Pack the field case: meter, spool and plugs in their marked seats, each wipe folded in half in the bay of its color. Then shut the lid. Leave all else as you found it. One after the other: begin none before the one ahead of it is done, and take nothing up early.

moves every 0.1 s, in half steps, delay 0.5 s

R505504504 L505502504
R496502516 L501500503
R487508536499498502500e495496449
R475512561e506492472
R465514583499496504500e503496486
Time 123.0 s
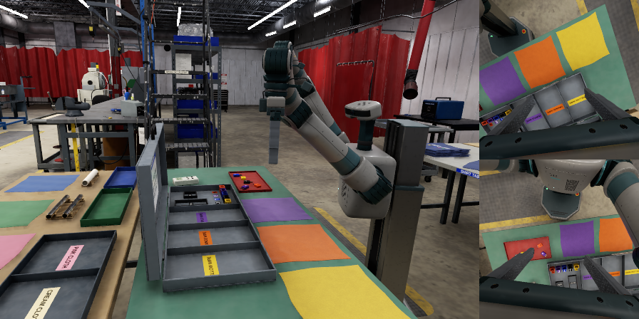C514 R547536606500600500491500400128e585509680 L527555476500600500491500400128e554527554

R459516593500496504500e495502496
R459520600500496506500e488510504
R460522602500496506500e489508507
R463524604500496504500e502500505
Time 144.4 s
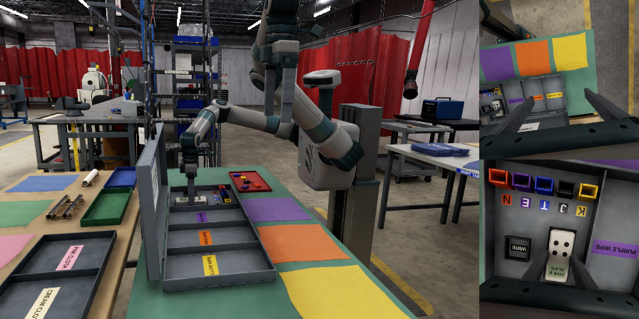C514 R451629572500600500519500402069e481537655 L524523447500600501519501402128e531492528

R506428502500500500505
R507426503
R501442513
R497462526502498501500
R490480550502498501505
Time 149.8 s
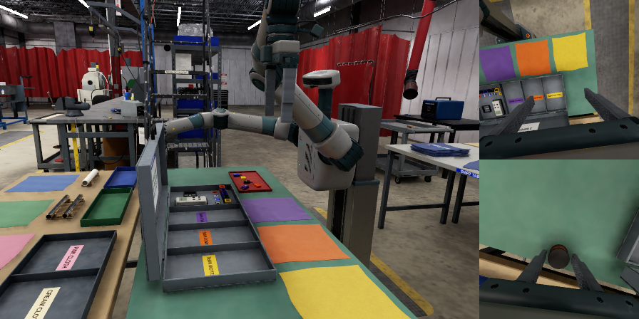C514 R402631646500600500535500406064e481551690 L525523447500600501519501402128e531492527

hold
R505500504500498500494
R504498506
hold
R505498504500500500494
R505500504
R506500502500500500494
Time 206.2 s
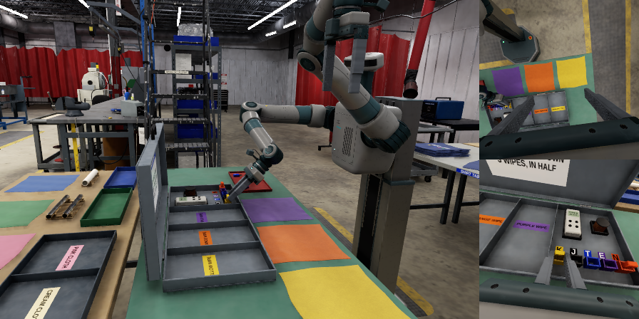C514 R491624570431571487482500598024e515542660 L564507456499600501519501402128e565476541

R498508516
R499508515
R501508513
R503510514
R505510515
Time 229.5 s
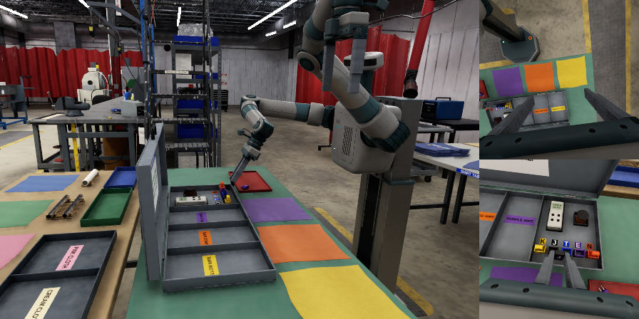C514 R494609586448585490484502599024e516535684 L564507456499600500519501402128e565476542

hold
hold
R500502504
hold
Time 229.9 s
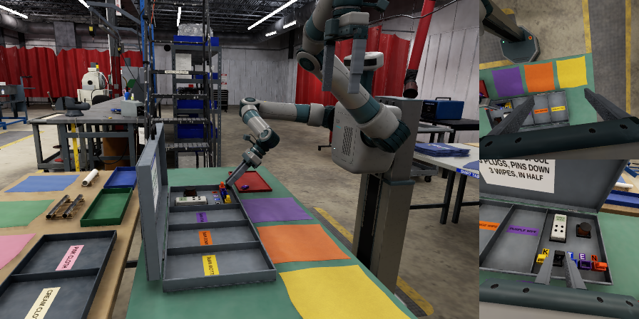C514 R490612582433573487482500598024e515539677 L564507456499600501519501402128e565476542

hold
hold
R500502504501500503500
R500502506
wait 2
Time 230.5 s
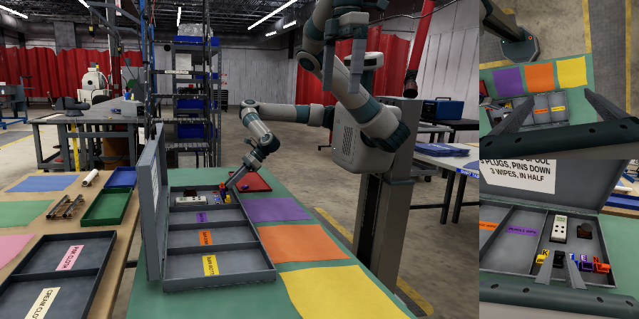C514 R489614581431571487481500598024e515541676 L564507456499600501519501402128e565476542

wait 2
R499506504
R497510501e500498438
R497514503
R497514503
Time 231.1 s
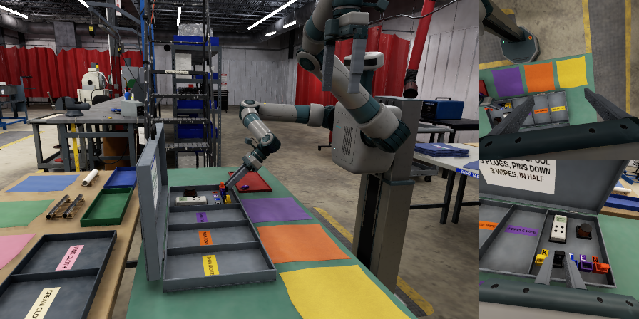C514 R489614582431571487481500598024e515541676 L564507456499600501519501402128e565476542

R499514504
R499514504
R499514502
R500516504
R500516504
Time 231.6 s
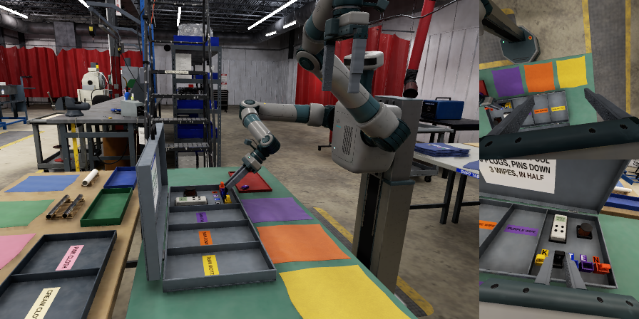C514 R489615582431571487481499598024e515541675 L564507456499600500519501402128e564476542

R500514504
R499514502
R501514503
R501516503
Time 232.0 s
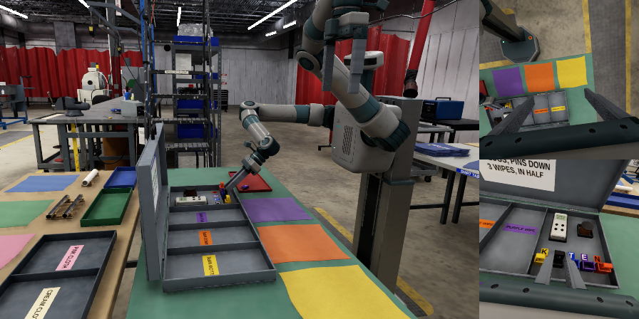C514 R489618581431571487481500598024e515543675 L564507456499600501519501402128e564476542

R500516504
R499514504
R497514503
R497510503
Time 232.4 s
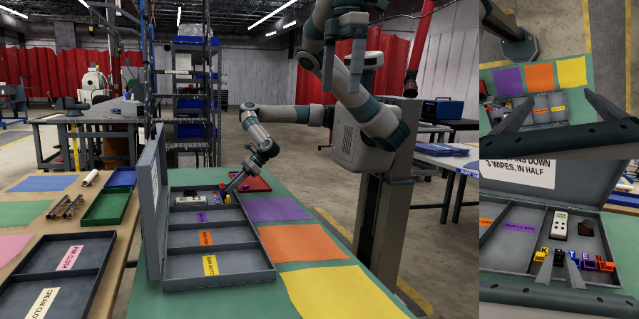C514 R489620581431571487481500598024e515545675 L564507456499600501519501402128e564476542

hold
hold
hold
R497502503500500500514
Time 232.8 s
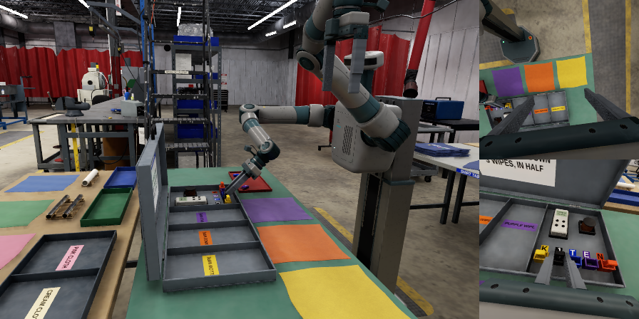C514 R489623582431571487481500598024e515546674 L564507456499600501519501402128e564476542

R499502504500500500507
hold
hold
hold
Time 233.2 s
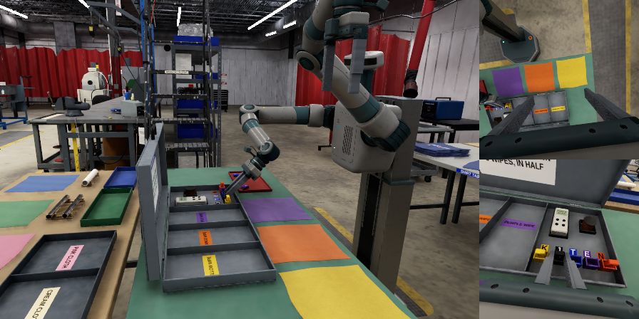C514 R489623581431571487481500598024e515547674 L564507456499600501519501402128e564476542

hold
hold
R507476505e501476445
R511454506500500496505
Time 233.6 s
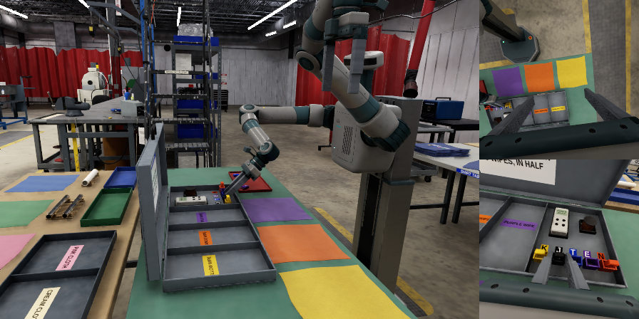C514 R489623581431571487481500598031e515547674 L564507456500600501519501402128e564476542

R516446508502500488500
R519456513503500480500
R518474526506500472500
R515486540506500466500
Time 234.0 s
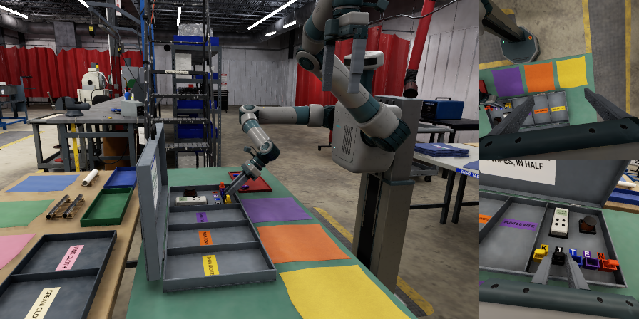C514 R489623582431571487481500598031e515547674 L564507456499600501519501402128e564476542

R511494557508500462500
R508496569508500460504e503474510
R505498585508500460500e504480518
R503498595508500460500e505480526
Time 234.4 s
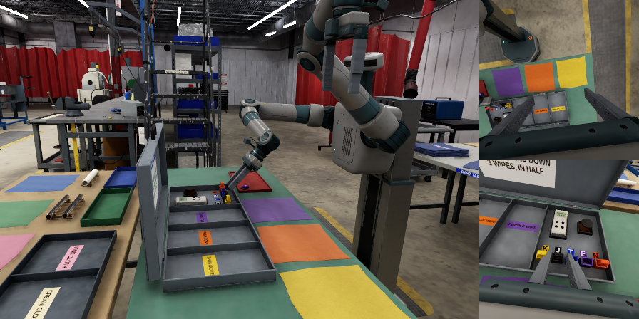C514 R492614583437577488481500598036e515540677 L564507456499600501519501402128e565476541

R502502603508500462500
R499500606508500462500
R497500610508500462500
R497502612508500460504
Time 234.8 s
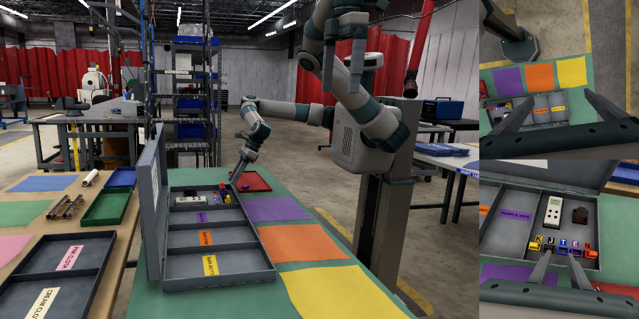C514 R494613592456589492481499598040e516536687 L564507456499600501519501402128e565476541

R497502610508500460500
R501502607508500460497
R503502599508500460500
R507506596508500460500
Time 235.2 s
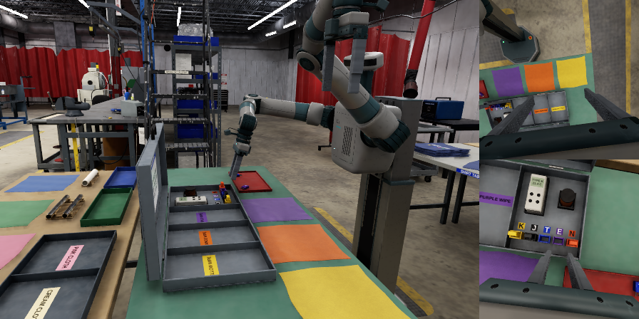C514 R494612610478597496481500598040e520535702 L564507456499600501519501402128e565476541

R507508595508500462500
R507510596508500462500e487502472
R506512598508500462500
R507514601508498460500
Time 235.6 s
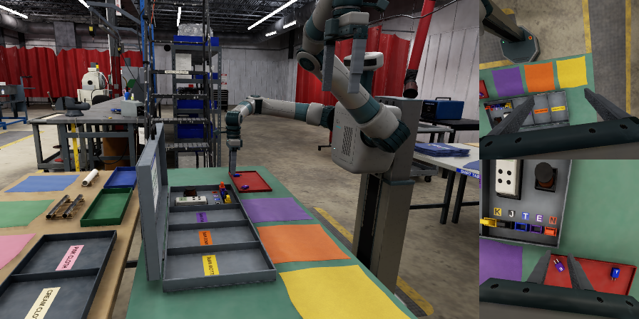C514 R494612629502600501480500598042e524537714 L564507456499600501519501402128e565476541

R507518601508498460500
R507520603510500463500
R506524605510500463500e478508456
R508524605510500463500e475492448
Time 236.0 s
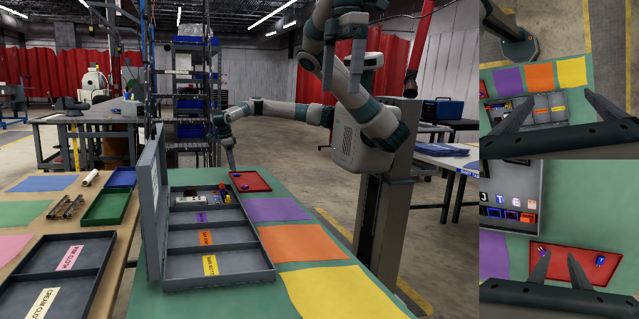C514 R495613645525597505480500598042e526540719 L564507456499600501519501402128e565476541

R508524599509498465500e474486443
R506520588507498470500e473496445
R505518568505498476500
R503516550504500482500
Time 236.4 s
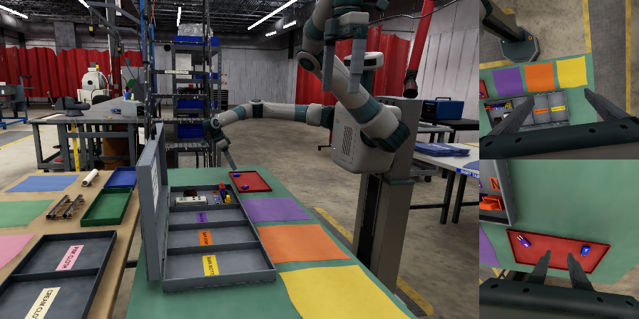C514 R497616663547588509480500598042e527544721 L564507456499600501519501402128e565476541

R502510529e481498459
R501506513e484488464
hold
hold
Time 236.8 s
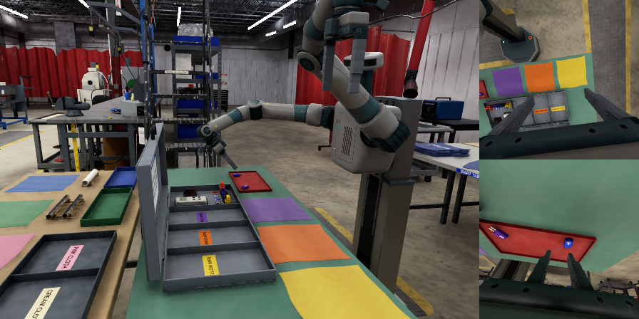C514 R498620680565575513480501598042e525545718 L564507456499600501519501402128e565476541

hold
hold
hold
hold
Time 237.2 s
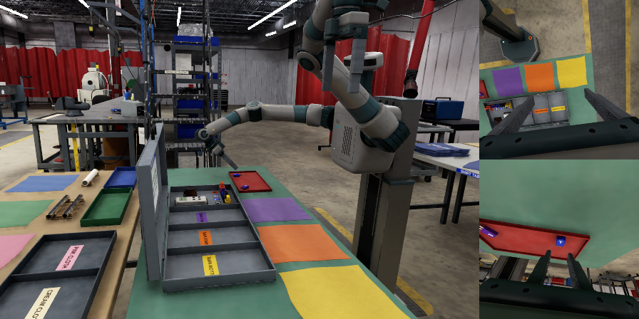C514 R498621684569571514480500598042e524547716 L564507456499600500519501402128e565476541

hold
R500504500
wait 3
R499508502
R499516502500500500503
R499526502
R502534501501498498493
R502536501
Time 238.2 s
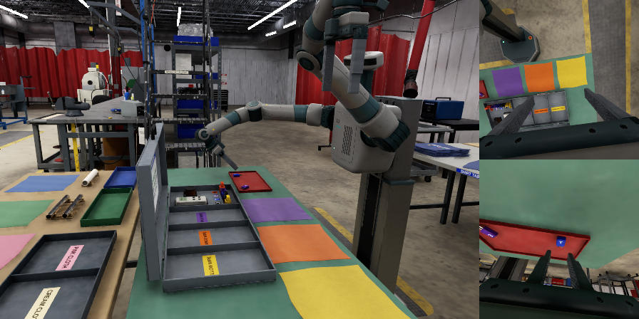C514 R499621684569571514480500598042e524546716 L564507456499600501519501402128e564476541

R502536501
R501534503
R499530502
R497524501
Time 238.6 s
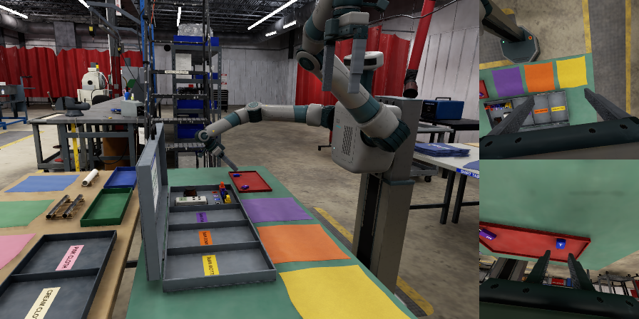C514 R498624684569571514480500598045e524548715 L564507456499600501519501402128e564476541

R497518501498500499503
hold
R499506502500500500495
hold
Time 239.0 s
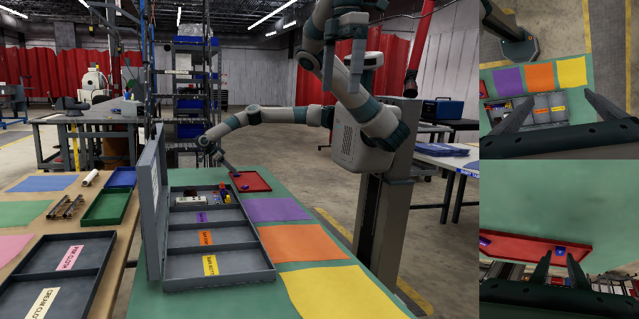C514 R499630684570570515479500598038e523551713 L564507456499600501519501402128e564476541

hold
hold
hold
hold
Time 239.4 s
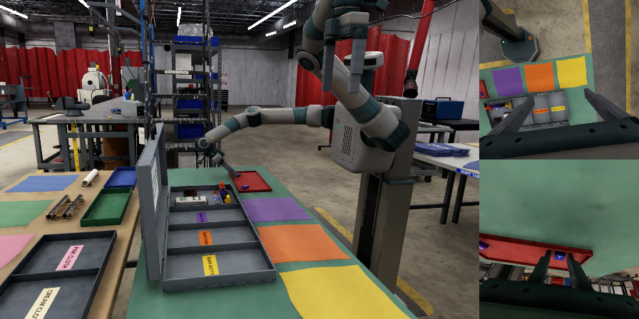C514 R499632684570570515479500598041e523554712 L564507456499600501519501402128e564476541

R499504502499500502495
hold
R499502502498500499495
hold
R500502500500500500495
hold
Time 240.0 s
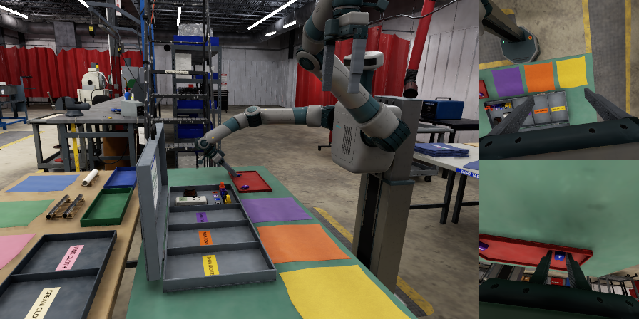C514 R499632684570570515479500598036e523553712 L564507456499600501519501402128e564476541

R499504502500500500495
hold
R501504503
hold
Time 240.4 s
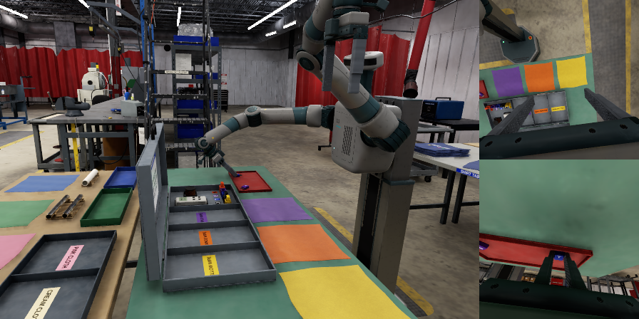C514 R499632684570570515479500598025e523553712 L564507456499600501519501402128e564476541

hold
hold
hold
hold
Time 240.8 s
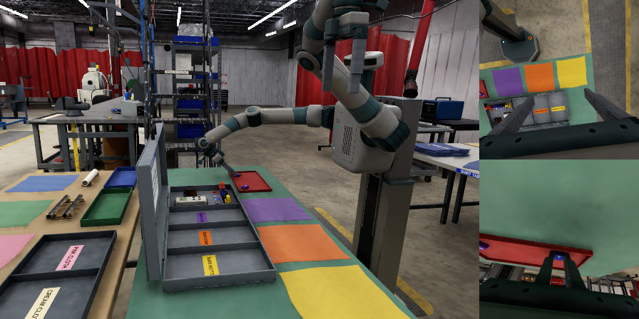C514 R499632684570570515479500598024e523554712 L564507456499600501519501402128e564476541

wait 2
R499480502499500504500
R499456502499500508500
R497438501496500516500
R499438497494502521500
R496450488491502529500
R493460474492502533500
R492468459490500537500e508438507
R491472443490500537500
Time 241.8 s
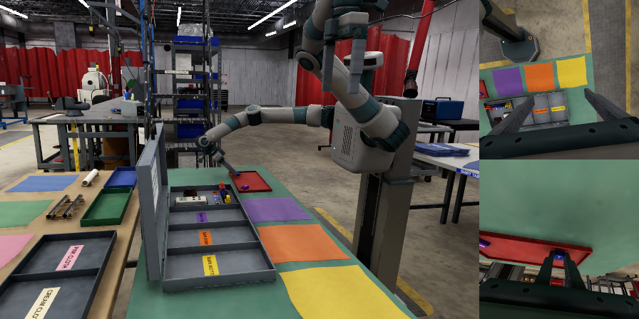C514 R499629684568572515479500598024e524551715 L564507456500600501519501402128e564476541

R494474430490502537500
R495474421490502537500
R494476414490502537500
R493480410490500537500
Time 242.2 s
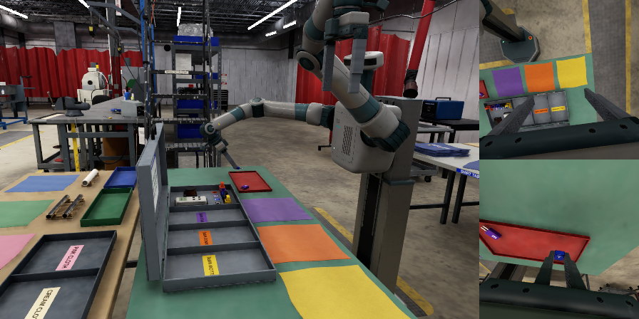C514 R498619682555582512479500598024e529541725 L564507456499600501519501402128e564476541

R493486404490500537500
R495488400490500539500
R498492403490500539500e467460428
R497492405490500539500
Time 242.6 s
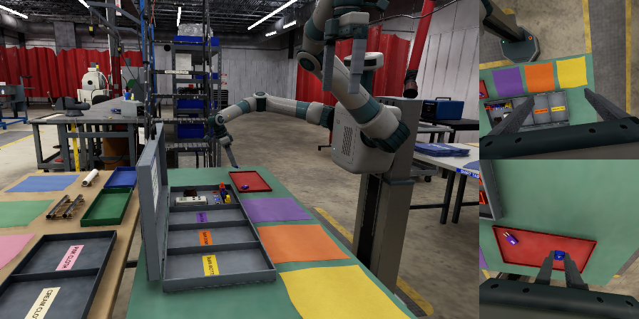C514 R497614670535593508480499598024e533534729 L564507456500600501519501402128e565476541

R495494404490500537500
R494496402490502537500
R493500393490500537500
R493502386490500539500
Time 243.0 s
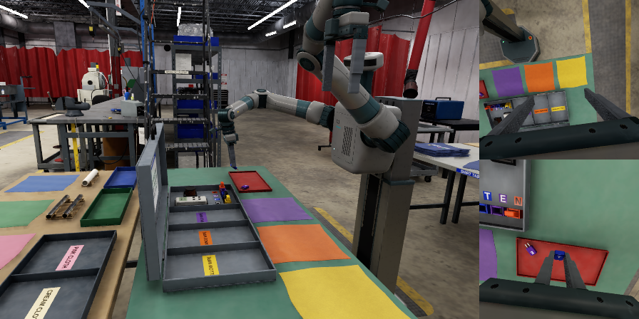C514 R495611653512599503480499598024e533529728 L564507456500600501519501402128e565476541

R493504380492500540500e445478349
R492502378492500540500e447480333
R491502381492500538500e452486331
R489502391490500537500e460498332
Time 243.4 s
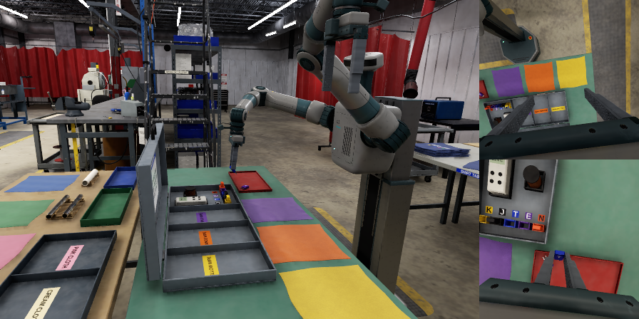C514 R494609635489599498481499598024e530525722 L564507456500600500519501402128e565476541

R485500409490500539500e469504350
R482500427490500539500e476508359
R481504453491500535500
R480514473493500531500
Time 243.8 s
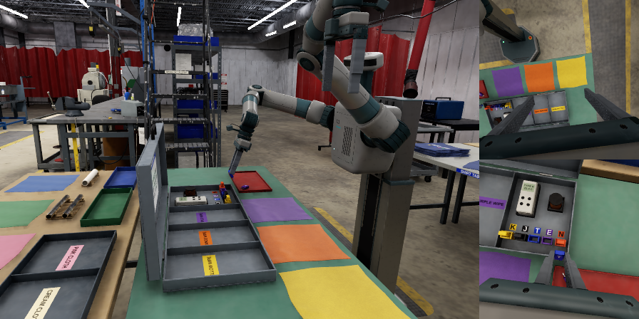C514 R493609614466594494481499598024e524523707 L564507456499600500519501402128e565476541

R482526491495500526500
R484532498495500519500
R490526503
hold
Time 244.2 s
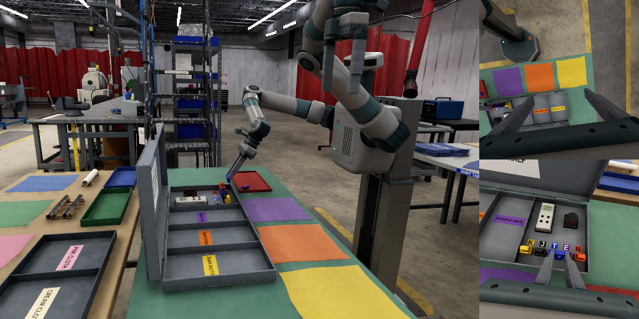C514 R490609596445583490481500598024e519524690 L564507456500600501519501402128e565476541

hold
hold
hold
hold
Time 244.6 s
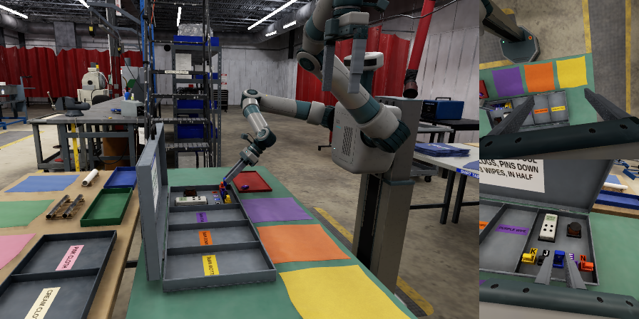C514 R487613592432573487481500598024e517530684 L564507456499600501519501402128e565476542

hold
hold
R498502506
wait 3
R500502504
R502504505
R504508508
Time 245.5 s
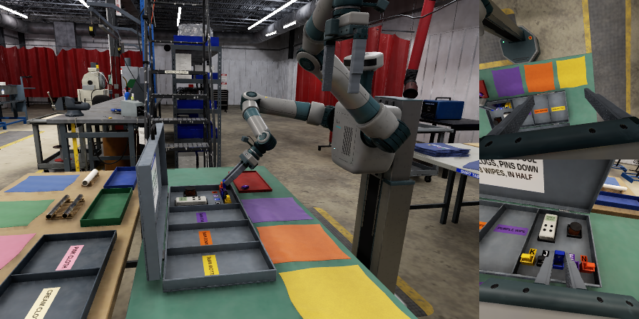C514 R487614592431571486481501598024e516531684 L564507456499600501519501402128e565476541

R504512508
R502514507
R502514507
R500514506
R500514506
